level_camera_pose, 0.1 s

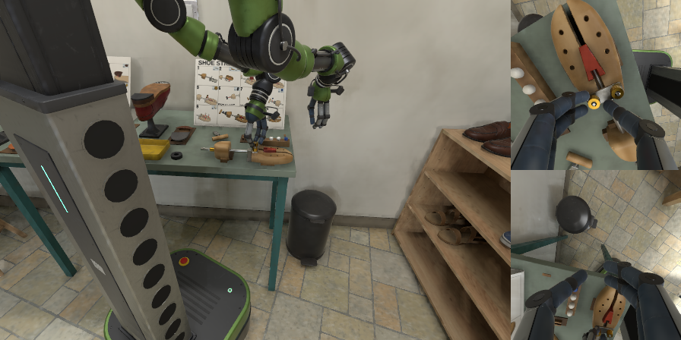R 230 348 840, 1 100 0, 28 -1 -96, 23, tips 0 -21 146, 12 19 146, -12 19 146. L 8 405 789, 0 100 0, -56 0 -83, 20, tips 0 19 145, 12 -17 146, -12 -18 147. Base. Camera 1265, 1 56 83, 100 -2 0
R557587460501600500528499404023t500500500i500500500m500500500 L502601447500600500444500417020t500500500i500500500m500500500 B500500500

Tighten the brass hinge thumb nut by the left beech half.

hold
